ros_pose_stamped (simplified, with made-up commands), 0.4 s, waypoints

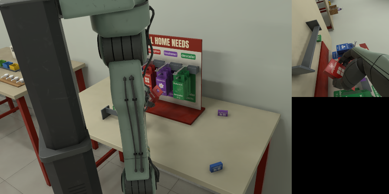R 268 429 896, 64 37 -68, -16 92 34, 52, tips 20 20 149, 31 91 150, 9 92 150, -14 51 67. Base. Camera -78 -659 1522, 26 84 -47, 94 -34 -9
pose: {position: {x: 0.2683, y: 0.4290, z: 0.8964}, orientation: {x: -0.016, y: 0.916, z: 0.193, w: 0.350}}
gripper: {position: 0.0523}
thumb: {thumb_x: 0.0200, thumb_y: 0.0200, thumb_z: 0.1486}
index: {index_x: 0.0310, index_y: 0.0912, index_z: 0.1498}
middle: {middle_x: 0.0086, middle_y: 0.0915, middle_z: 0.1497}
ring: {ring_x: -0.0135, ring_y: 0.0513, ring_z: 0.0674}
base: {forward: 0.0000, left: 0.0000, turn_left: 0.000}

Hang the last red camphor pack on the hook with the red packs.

pose: {position: {x: 0.2449, y: 0.4750, z: 0.9170}, orientation: {x: -0.128, y: 0.835, z: 0.227, w: 0.485}}
gripper: {position: 0.0374}
thumb: {thumb_x: 0.0208, thumb_y: 0.0350, thumb_z: 0.1465}
index: {index_x: 0.0305, index_y: 0.0831, index_z: 0.1488}
middle: {middle_x: 0.0083, middle_y: 0.0844, middle_z: 0.1483}
ring: {ring_x: -0.0135, ring_y: 0.0505, ring_z: 0.0679}
base: {forward: 0.0001, left: 0.0000, turn_left: 0.000}
